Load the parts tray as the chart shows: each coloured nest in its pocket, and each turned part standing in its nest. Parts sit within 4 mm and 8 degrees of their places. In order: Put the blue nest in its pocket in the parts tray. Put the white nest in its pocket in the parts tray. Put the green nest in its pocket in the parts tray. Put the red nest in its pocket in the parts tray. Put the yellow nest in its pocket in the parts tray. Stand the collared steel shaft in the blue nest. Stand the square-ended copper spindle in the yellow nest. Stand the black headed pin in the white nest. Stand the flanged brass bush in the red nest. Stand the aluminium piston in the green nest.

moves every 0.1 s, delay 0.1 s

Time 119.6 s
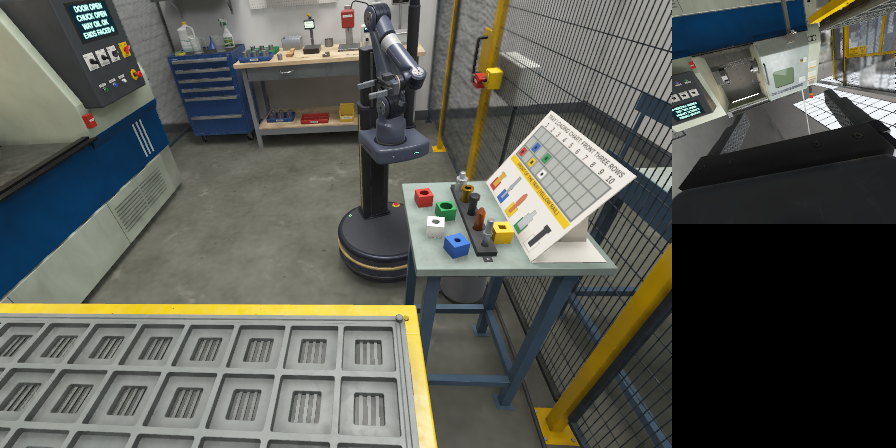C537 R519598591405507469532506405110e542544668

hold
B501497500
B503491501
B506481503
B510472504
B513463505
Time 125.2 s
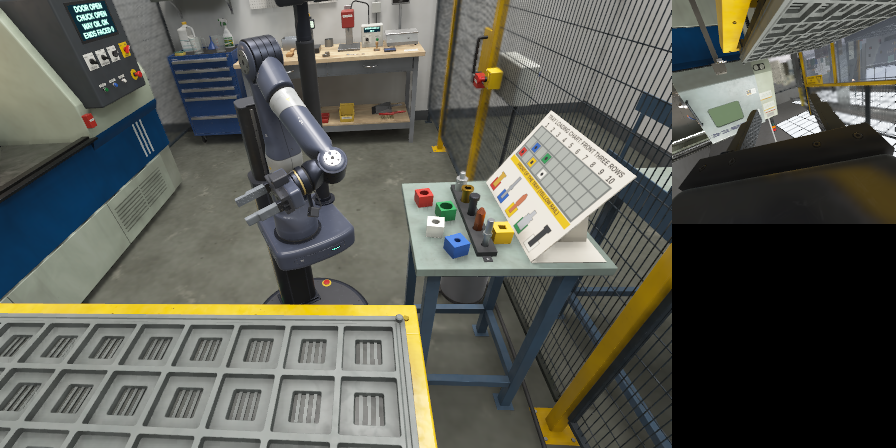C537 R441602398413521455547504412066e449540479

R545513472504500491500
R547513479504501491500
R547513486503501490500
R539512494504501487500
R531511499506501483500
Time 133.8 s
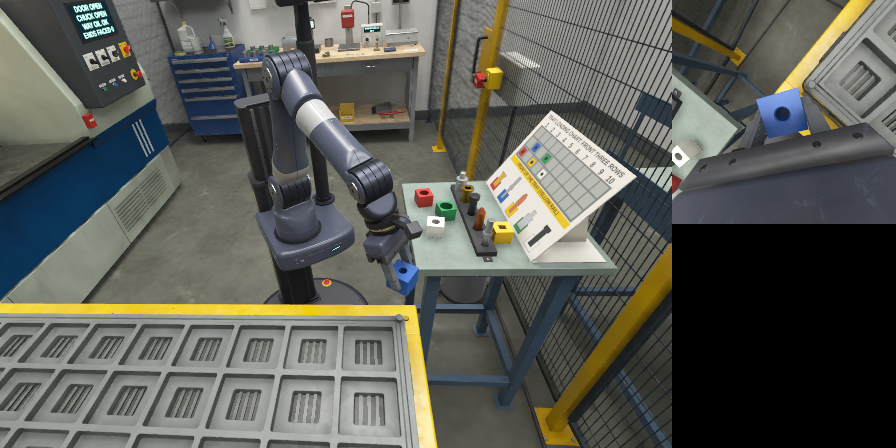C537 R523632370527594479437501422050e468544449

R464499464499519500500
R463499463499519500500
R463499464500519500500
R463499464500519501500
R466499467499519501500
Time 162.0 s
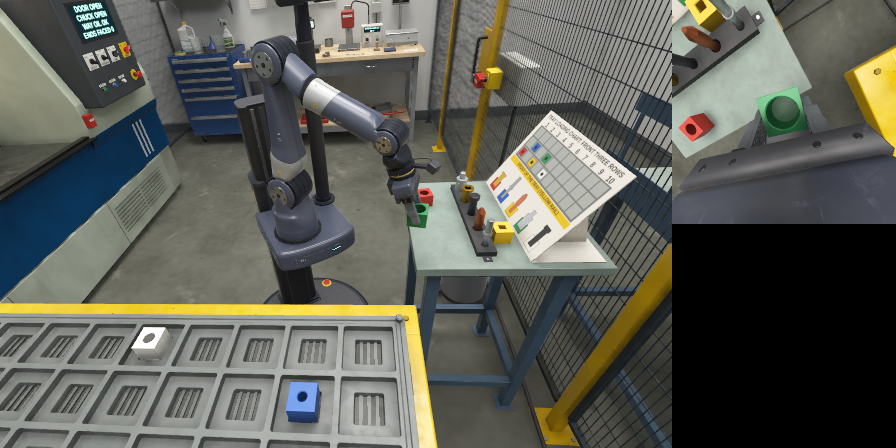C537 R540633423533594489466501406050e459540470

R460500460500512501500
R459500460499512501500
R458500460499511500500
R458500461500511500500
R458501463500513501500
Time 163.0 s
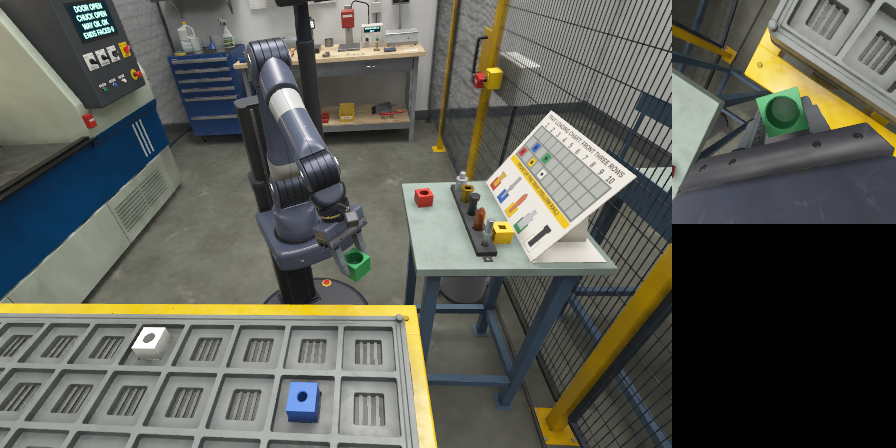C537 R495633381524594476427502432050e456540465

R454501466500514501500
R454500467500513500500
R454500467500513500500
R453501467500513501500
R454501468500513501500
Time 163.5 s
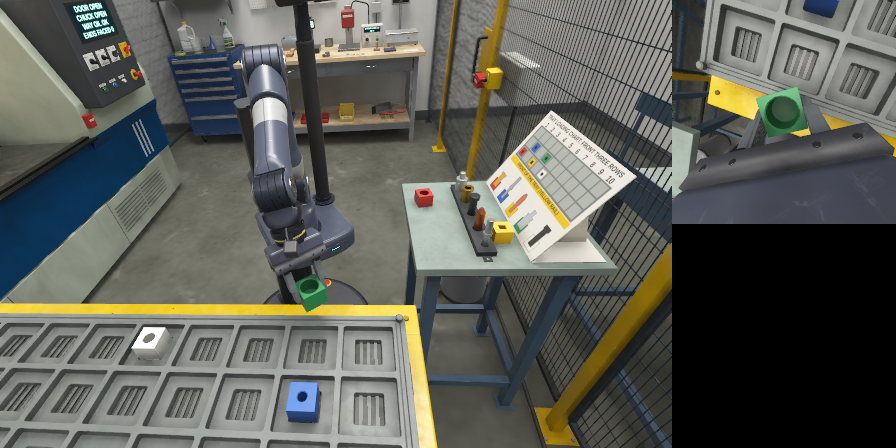C537 R473633364518594472413502451050e456542456

R454501468499513501500
R453501467499513500500
R454501468500513500500
R454501468500513501500
R453501468500514501500
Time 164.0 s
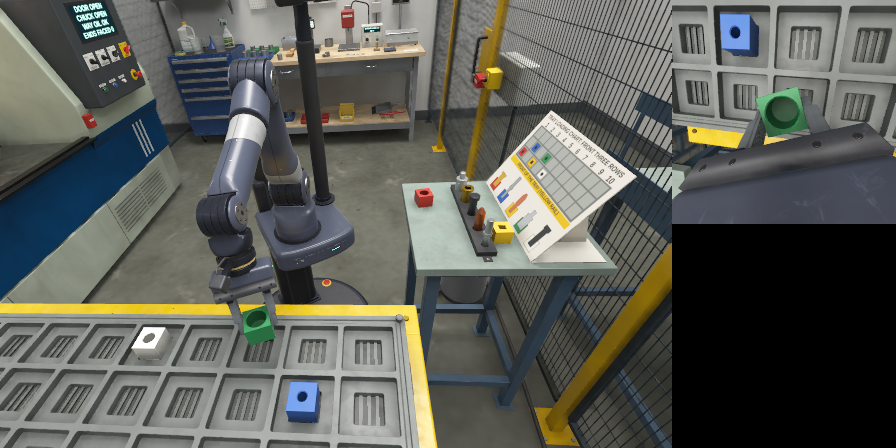C537 R447633344509594468403501475050e450547439

R456501471500516500500
R461501474500517500500
R465502477499516501500
R468503478499513501500
R468505479
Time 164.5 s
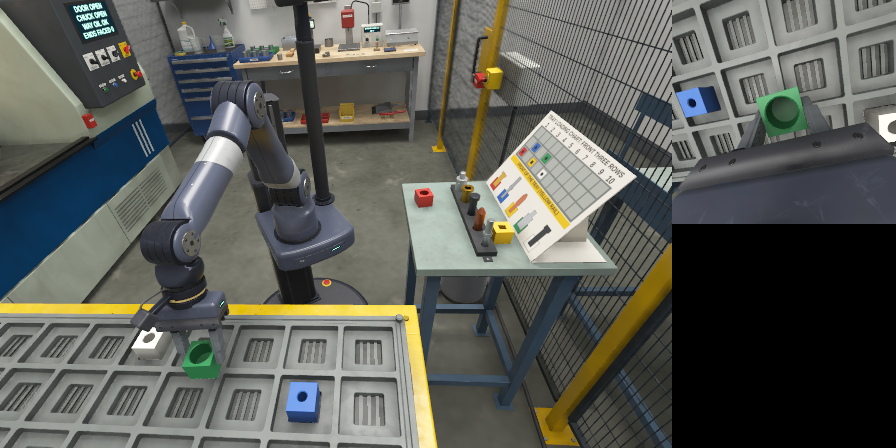C537 R427634330501594467400501502050e444553428

R469507479500502500500
R476509484
R486509491
R494505497
hold
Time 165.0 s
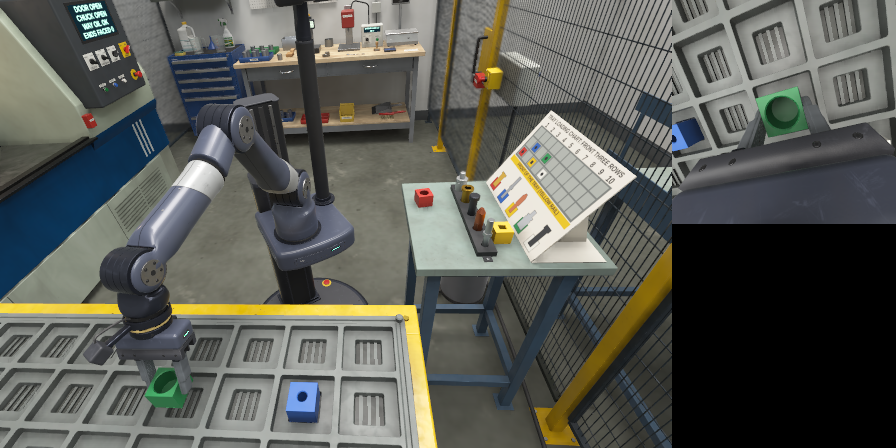C537 R415638321499594467400501506050e438561418

hold
hold
hold
R501499501
R502499502
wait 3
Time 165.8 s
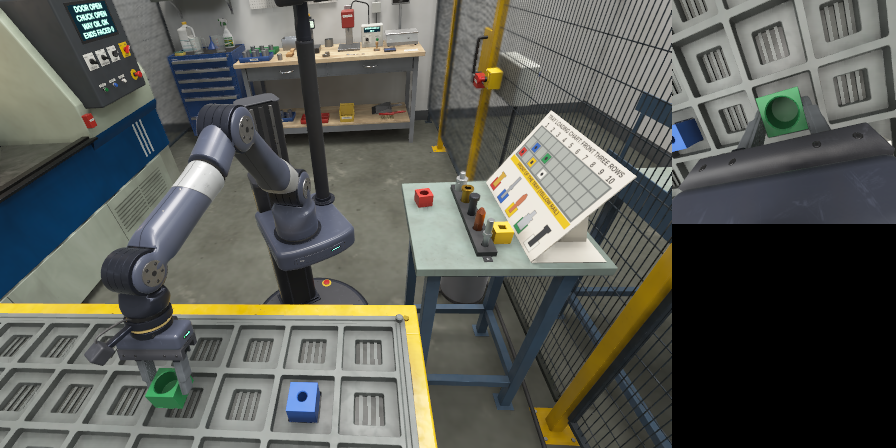C537 R415638321499594467400501506050e438561418

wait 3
R500505502499500500500
R500512503499500501500
R500516503499500501500
R501517503499500501500
R501515502
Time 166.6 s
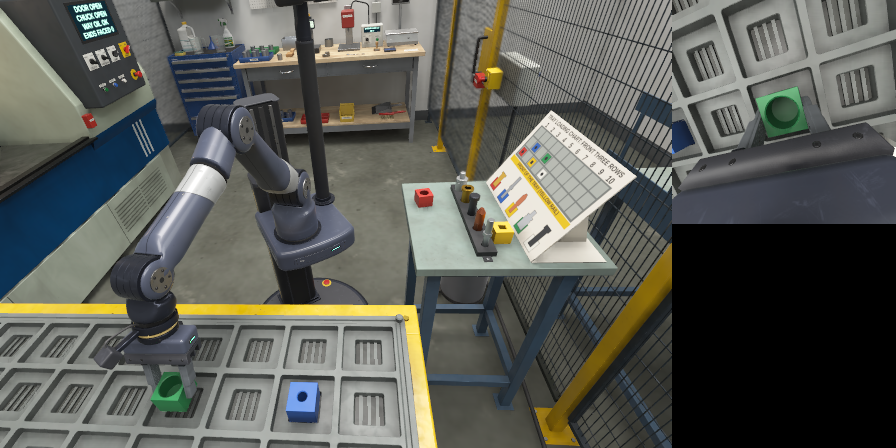C537 R415644322498594466400500506050e438561417

R501512501
R500509501
R500506501
R500503501
hold
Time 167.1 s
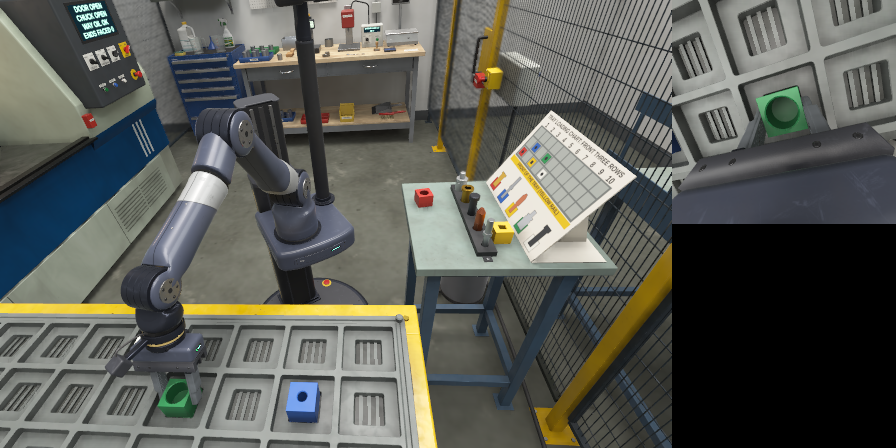C537 R416650322498594466400500506050e437562416

hold
R500501501500500500513
hold
R500500501
hold
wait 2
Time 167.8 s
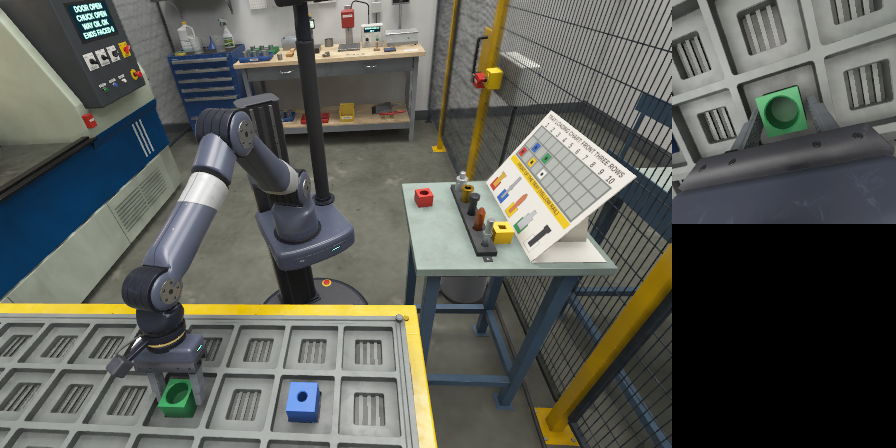C537 R416650322498594466400500506063e437562416

R500490501
R500479501
R500467500
R502459501
R514461510
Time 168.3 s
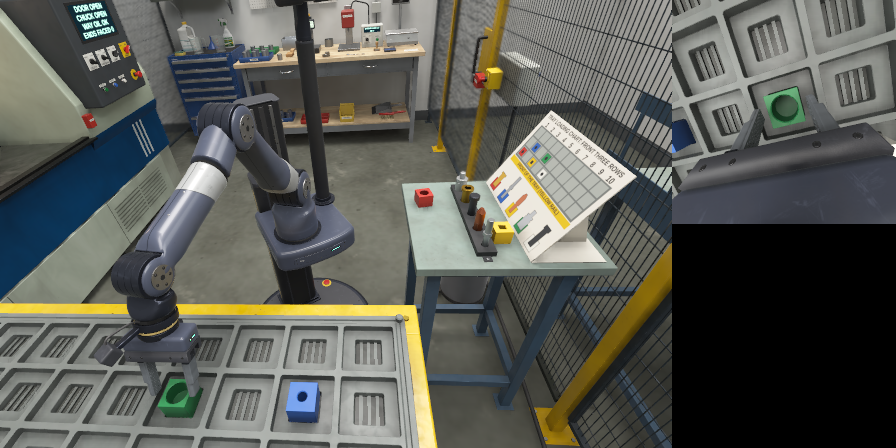C537 R416637322498594466400500506063e438559419

R527467519500499500515
R536479525500493500500
R539490528500487500500
R542496530500485500500
R544498531500485500500
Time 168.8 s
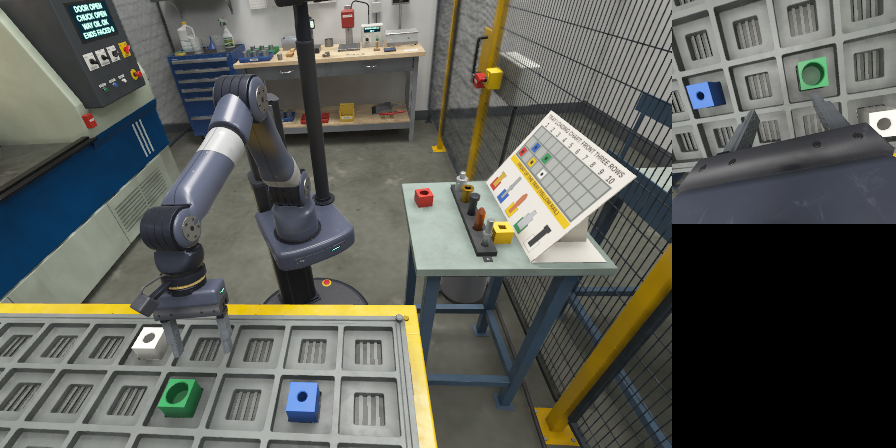C537 R432628334502594465400500493078e445551431

R544500531501486500500
R545501532501487500500
R545502532500488499500
R544501532500489499500
R544501532501488500500
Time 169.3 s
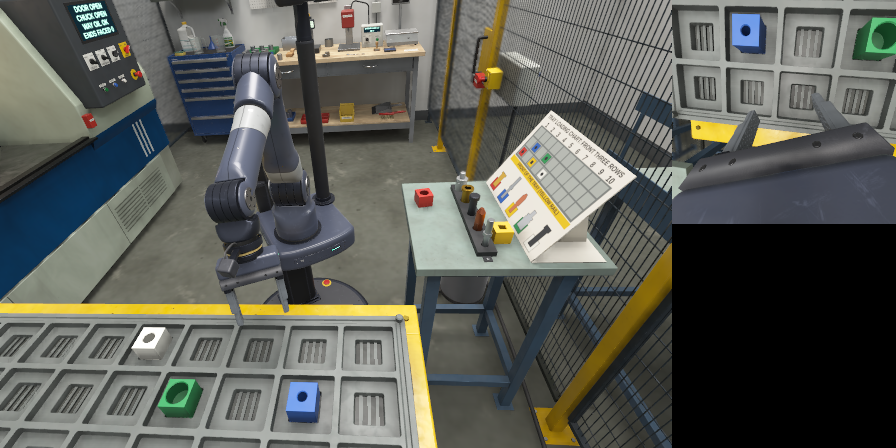C537 R459629354511594467406499466078e453543450

R546502532501488500500
R544502531501488500500
R544502532501488500500
R544502532500488499500
R544501532500488499500
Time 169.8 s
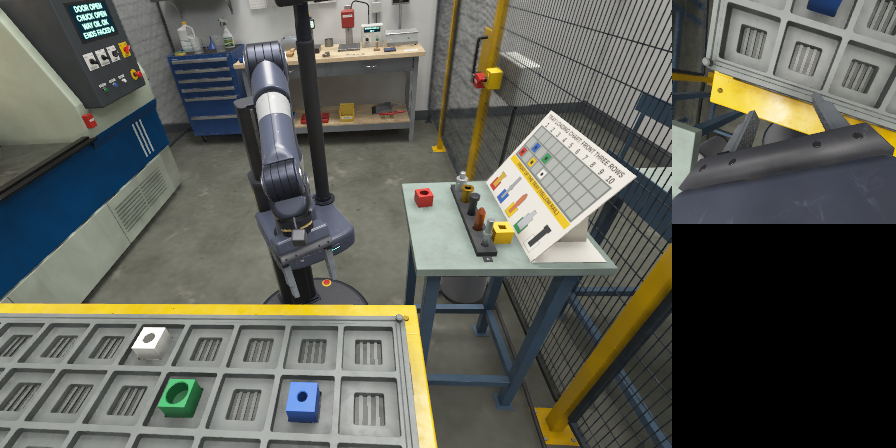C537 R483630372518594471416499446078e456541463

R545501533501488500500
R544502533501487500500
R542502534501487499500
R543502536501486499500
R541502537501486500500
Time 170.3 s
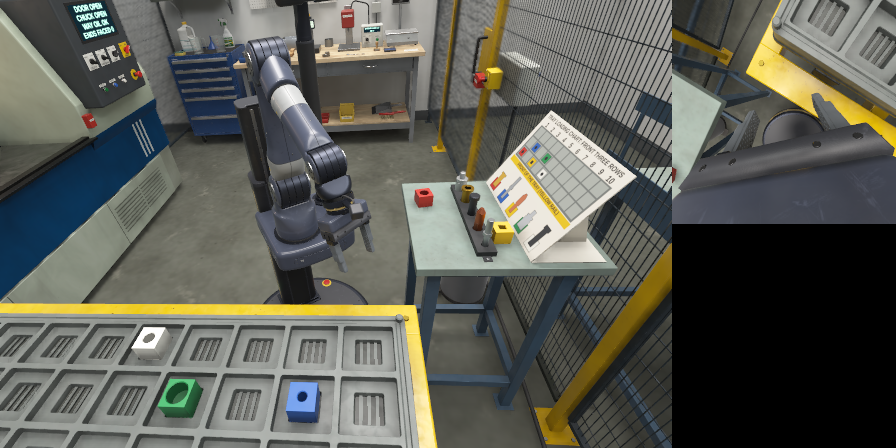C537 R506632392524594477432499427078e455540470

R540502538500486500500
R538502539500487499500
R537502540501487499500
R536502542501488500500
R534502543501489500500
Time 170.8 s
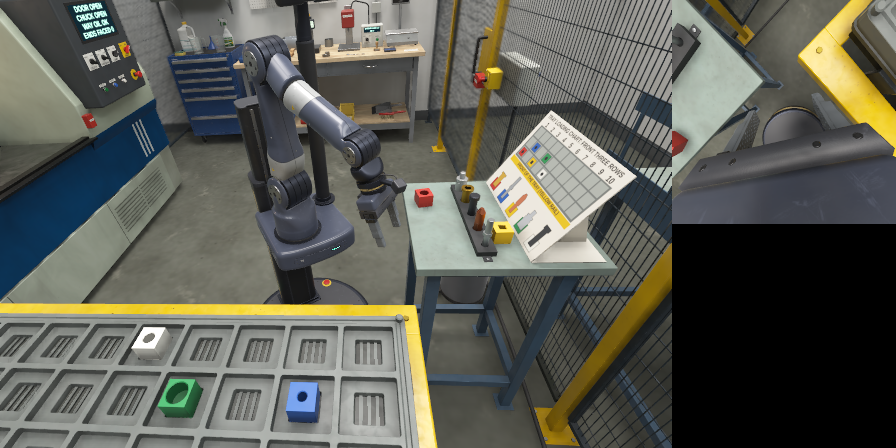C537 R524633412528594482450499413078e454540473

R533502544501490500500
R531502545501490499500
R529501546501489499500
R528502548501488500500
R527502549501488500500
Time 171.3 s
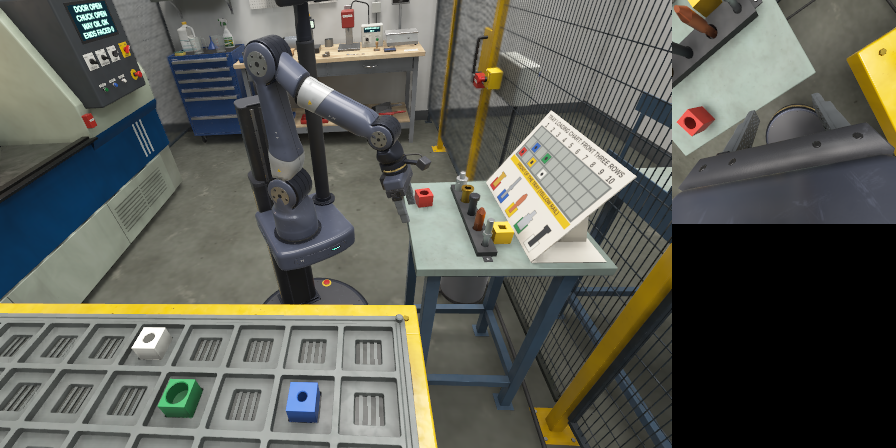C537 R542634440530595490471499404078e456540472

R525502549501489499500
R524502549501488499500
R523503549501487500500
R523504549501485500500
R522505547501484500500
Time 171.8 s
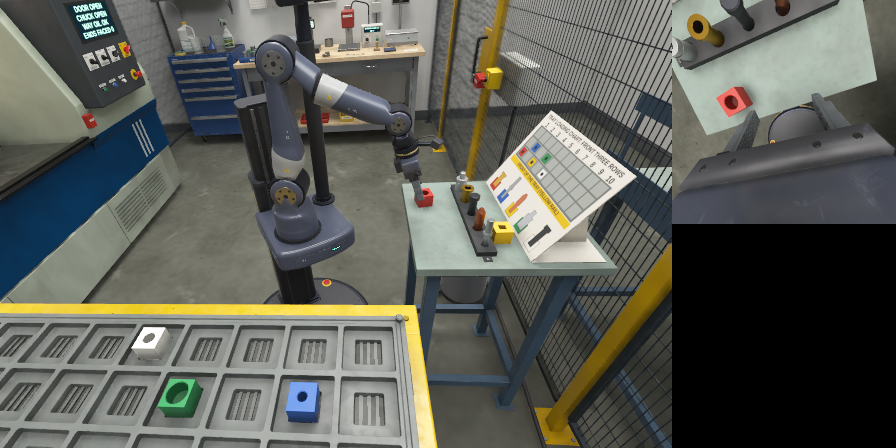C537 R554636467532595497494499400078e463540473

R520507543501486500500
R517509537501490500500
R516514535501494500500
R515518531
R509519520
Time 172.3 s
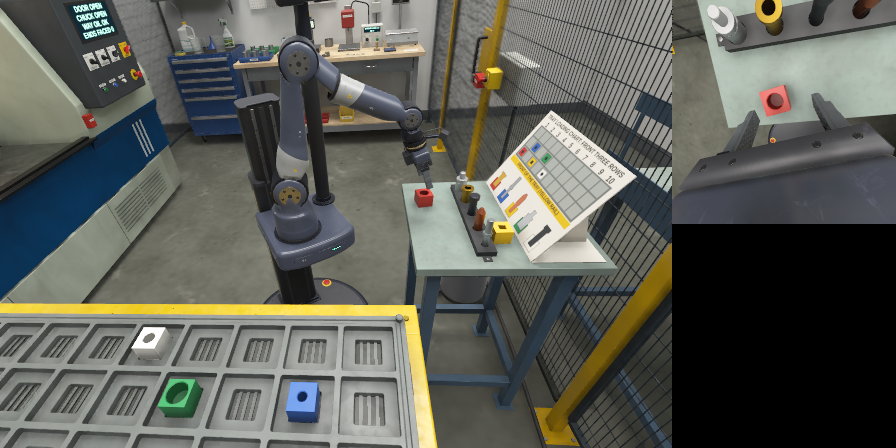C537 R563642486531595503511500401078e473542475

R504516509
R500509502
R499503500
hold
hold
hold
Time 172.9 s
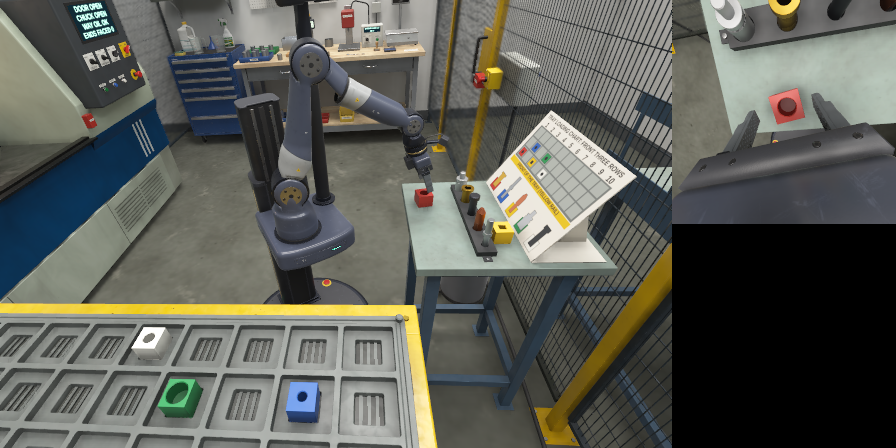C537 R565647491531595504511500401078e479544478

hold
R499499499
R498499498
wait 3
R499509499
R499518499500499499500
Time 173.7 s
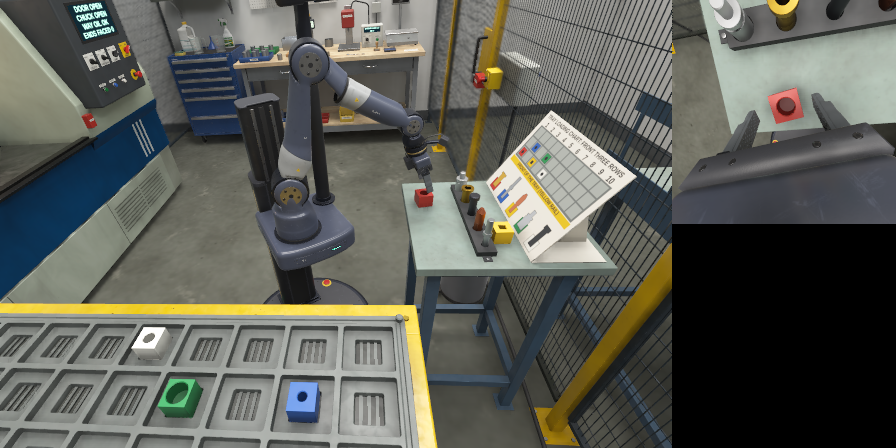C537 R564648490532595504511500401078e479544477

R499523499
R498525499500499500486
R498523499
R499517499
R499509500
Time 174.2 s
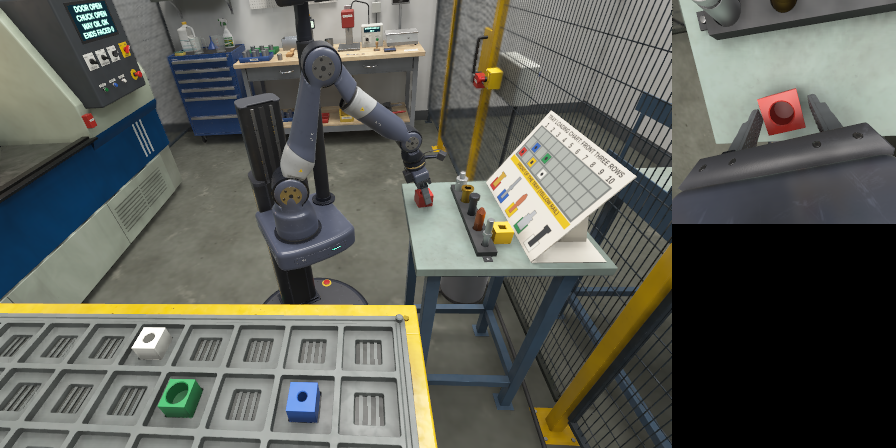C537 R564660490532595504512500401064e486546478

R499503500
hold
R499499499500500500460
R499499499500500500460
R499499500500500500460
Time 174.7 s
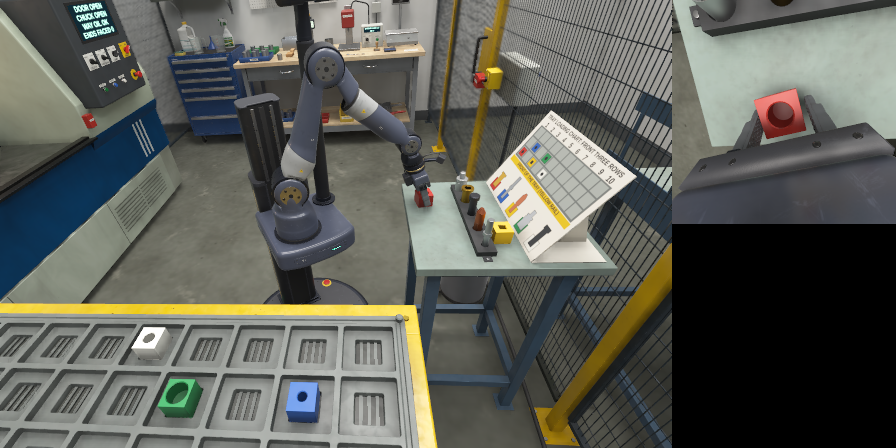C537 R564662490532595504512500401054e488547479

R500499500500500500460
R500499500500500500490
R499499500500500500490
R499499500500500500490
R499499499
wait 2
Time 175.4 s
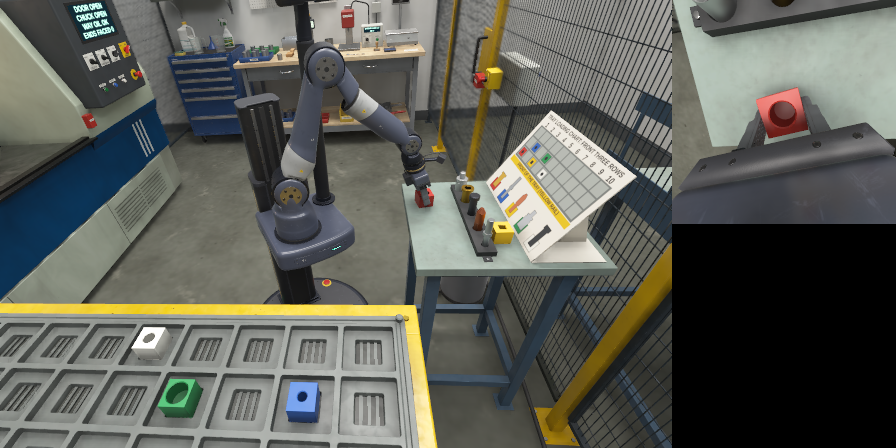C537 R564662490531595504512500401050e488547479

hold
R499490500
R499480500
R499467498
R497459494
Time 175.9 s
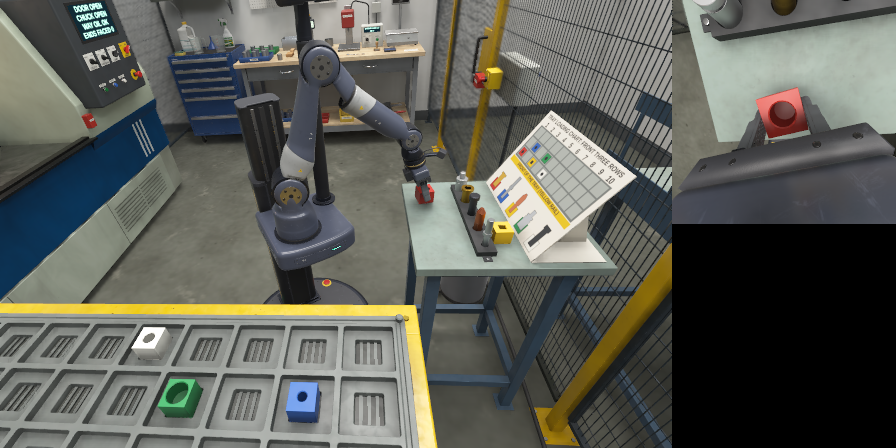C537 R564654490531595504512500401050e483545478

R493456484
R489459474500501500500
R487469469500504500500
R486479467500507500500
R487488469500512500500
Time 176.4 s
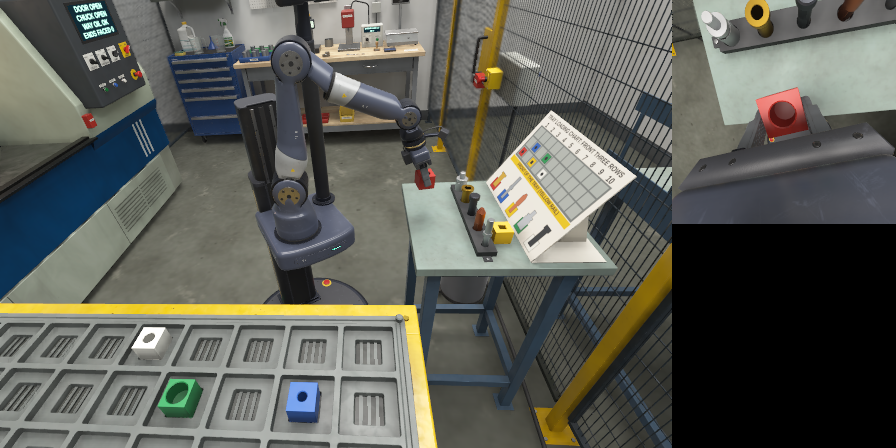C537 R559635476532595502507500400050e467541474

R488493471500517500500
R486495469500519500500
R483496463500518500500
R480497456500518500500
R479499451499518500500
